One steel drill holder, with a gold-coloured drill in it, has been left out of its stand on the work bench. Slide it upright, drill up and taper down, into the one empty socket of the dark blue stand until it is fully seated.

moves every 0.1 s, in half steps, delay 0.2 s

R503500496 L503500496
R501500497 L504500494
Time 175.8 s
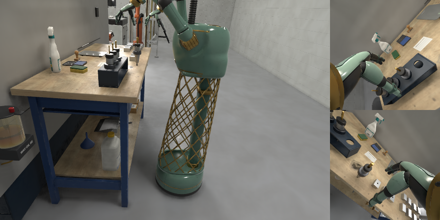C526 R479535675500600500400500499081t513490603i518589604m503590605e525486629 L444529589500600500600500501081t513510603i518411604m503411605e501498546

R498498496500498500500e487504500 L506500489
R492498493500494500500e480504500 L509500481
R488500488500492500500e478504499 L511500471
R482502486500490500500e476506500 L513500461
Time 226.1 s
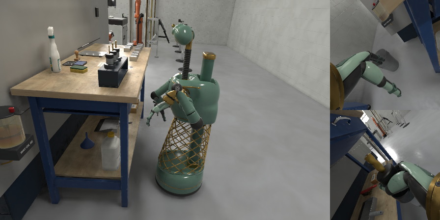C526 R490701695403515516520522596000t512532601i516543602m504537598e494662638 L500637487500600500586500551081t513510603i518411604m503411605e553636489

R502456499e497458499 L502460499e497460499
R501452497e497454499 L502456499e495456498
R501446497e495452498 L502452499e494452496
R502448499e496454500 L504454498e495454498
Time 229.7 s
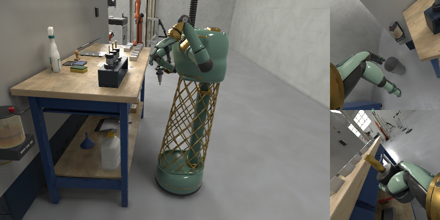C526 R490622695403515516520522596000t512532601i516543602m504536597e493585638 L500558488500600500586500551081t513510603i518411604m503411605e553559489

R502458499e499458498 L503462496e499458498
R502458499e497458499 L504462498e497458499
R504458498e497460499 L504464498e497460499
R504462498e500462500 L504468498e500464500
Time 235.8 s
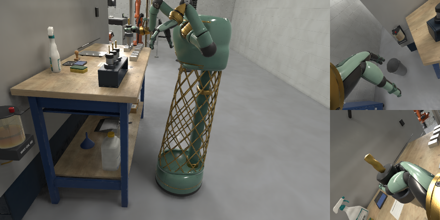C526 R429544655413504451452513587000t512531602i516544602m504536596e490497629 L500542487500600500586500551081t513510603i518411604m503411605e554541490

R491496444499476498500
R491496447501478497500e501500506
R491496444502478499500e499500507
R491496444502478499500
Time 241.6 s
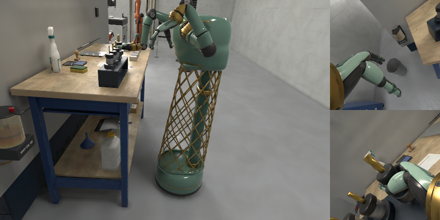C526 R423568603448502415416514552000t512532601i517543601m504535596e482515630 L500542487500600500586500551081t513510603i518411604m503411605e554541490

R504510503
R504508503
R504506503
R505504502
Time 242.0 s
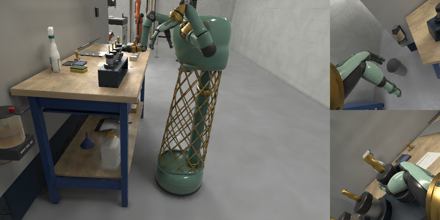C526 R423571603448502415416514552000t512532601i517543601m504535596e481518630 L500542487500600500586500551081t513510603i518411604m503411605e554541490

R505504502
R504502500
R503500501
R504500503
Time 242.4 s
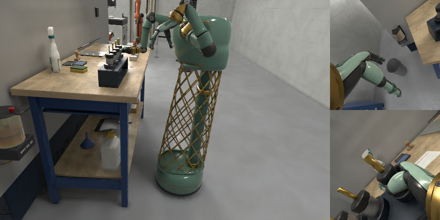C526 R423573603448502415416514552000t512532601i517543601m504535596e481520630 L500542487500600500586500551081t513510603i518411604m503411605e554541490

hold
R505500502
hold
hold
R504502503500500500500t500508497i500496499m500497498
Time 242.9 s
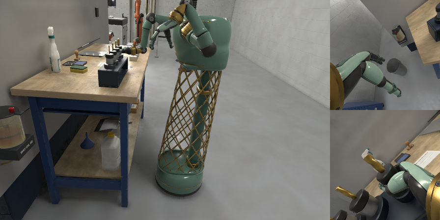C526 R423574603448502415416514552000t512532601i517543601m504535596e481521630 L500542487500600500586500551081t513510603i518411604m503411605e554541490

Rt499500500i499500500m500499500
Rt500499500i500502500m500502500
Rt500498500i500502500m500503500
Rt500497500i501503500m500504500
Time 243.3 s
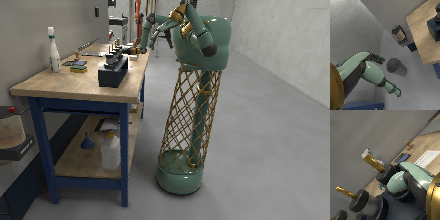C526 R423574603448501415416513552000t513530602i518544602m504536596e481522630 L500542487500600500586500551081t513510603i518411604m503411605e554541490

R504502503t500491501i500510502m500510503
Rt500479502i500524503m500527507
Rt500474502i500534502m500531508
Rt500473502i500531502m500531506
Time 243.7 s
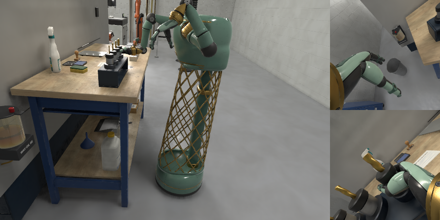C526 R423575603448502415416514552010t513524602i518551603m504543598e481522630 L500542487500600500586500551081t513510603i518411604m503411605e554541490

Ri500518500m499522502
Rt500490500m499516500
hold
Rm500505500
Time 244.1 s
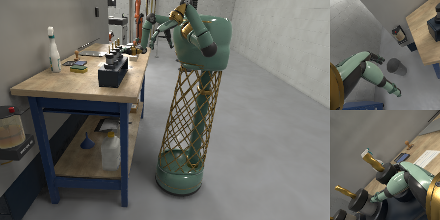C526 R423575603448502415416514552073t512495605i518585605m504578605e481522630 L500542487500600500586500551081t513510603i518411604m503411605e554541490

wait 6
R501500502
hold
hold
hold
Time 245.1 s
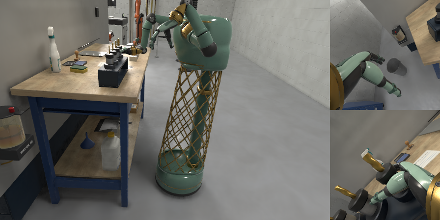C526 R423575603448502415416514552079t512494604i518585605m504585605e481522630 L500542487500600500586500551081t513510603i518411604m503411605e554540490

R504498505t500496499i500504499m500505500
R506498508
R511498515m500504500
R516498519e500500500
R516496525
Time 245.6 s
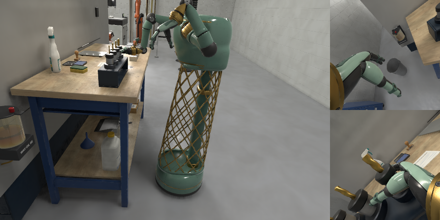C526 R424574604448502415416514552081t512491604i518589604m504589605e481522630 L500542487500600500586500551081t513510603i518411604m503411605e554540490

R518496529
R519498531
R521500534
R524496537
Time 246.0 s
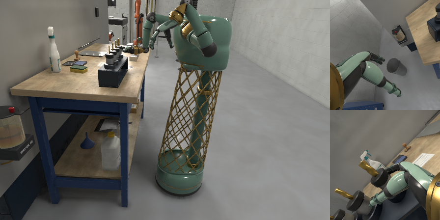C526 R427574609448502415416514552081t512490603i518589604m503590605e481520632 L500542487500600500586500551081t513510603i518411604m503411605e554541489

R525492539
R525480539
R524466537
R524456537
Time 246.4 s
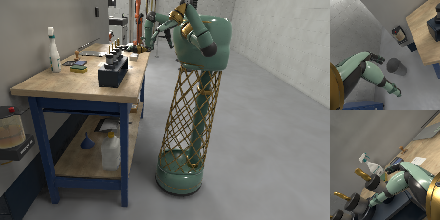C526 R432573617447502415416514552081t512490603i518589604m503590605e481519636 L500542487500600500586500551081t513510603i518411604m503411605e554541489

R523450535e513458509
R521454534
R519460531
R516472525
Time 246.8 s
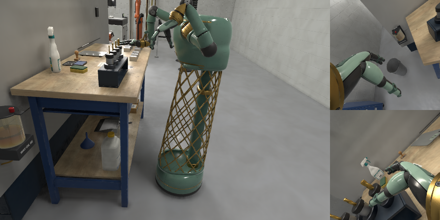C526 R437563625447502415416514552081t512490603i518589604m503590605e483510640 L500542487500600500586500551081t513510603i518411604m503411605e554541490

R514484520498500501500
R510492517
R506496513
hold
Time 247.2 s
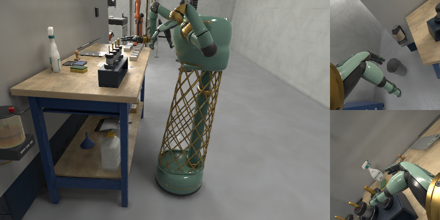C526 R440557630447502415416514552081t512490603i518589604m503590605e486505643 L500542487500600500586500551081t513510603i518411604m503411605e554541489

hold
hold
R504500503
R504500503
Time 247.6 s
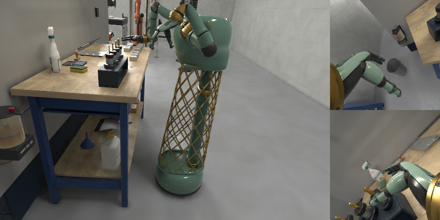C526 R440557631447501415416514552081t512490603i518589604m503590605e486504643 L500542487500600500586500551081t513510603i518411604m503411605e554541489

hold
hold
hold
hold
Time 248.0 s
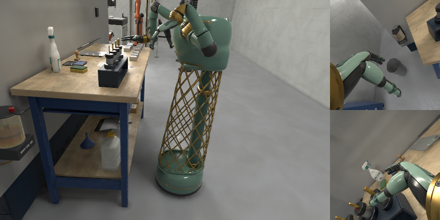C526 R440557631447501415416514552081t512490603i518589604m503590605e486504643 L500542487500600500586500551081t513510603i518411604m503411605e554541489

hold
hold
hold
hold
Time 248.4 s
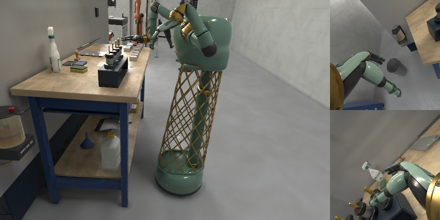C526 R440557631447501415416514552081t512490603i518589604m503590605e486504643 L500542487500600500586500551081t513510603i518411604m503411605e554541489

done
